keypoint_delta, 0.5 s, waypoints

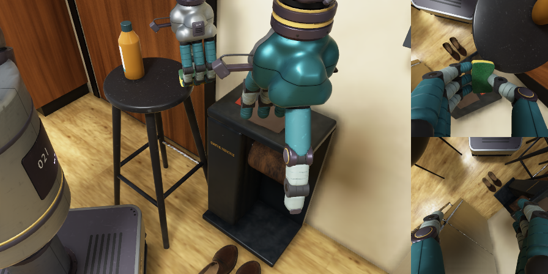R 130 453 458, 0 100 0, -9 0 100, 202, tips 0 -119 232, 37 116 235, 0 116 235, -37 116 235. L -40 613 962, 1 100 0, -28 1 96, 41, tips 0 37 231, 37 -31 234, 0 -32 235, -37 -33 234. Camera 781, -1 68 73, 100 1 0

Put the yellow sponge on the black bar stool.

R500500500500500501500500501t500500500i500500500m500500500r500500500 L411501536509500488487501514t500494498i500502499m500503499r500502500
